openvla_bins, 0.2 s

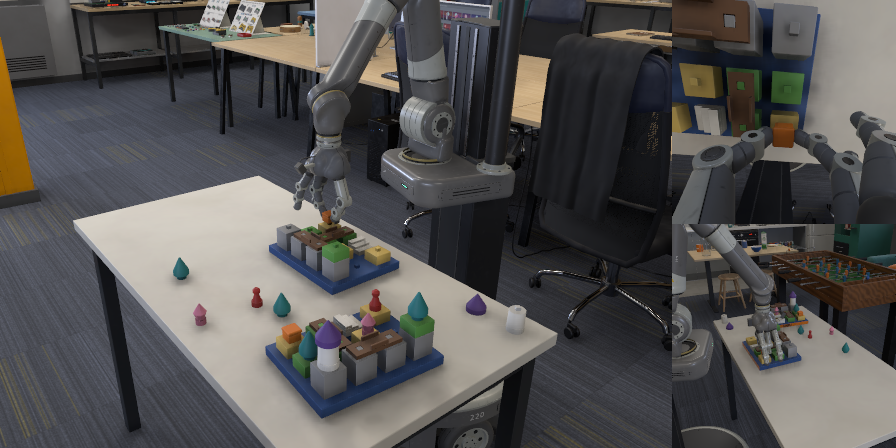R -17 -31 1511, 0 91 42, -64 -32 70, 23, tips 0 -25 176, 30 95 176, 0 21 178, -30 97 176. Base. Camera 684, 0 -91 -42

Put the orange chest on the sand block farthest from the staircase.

128 130 129 128 128 128 14 128 128 128 128 128 128 128 128 128 128 128 128 128 128 128
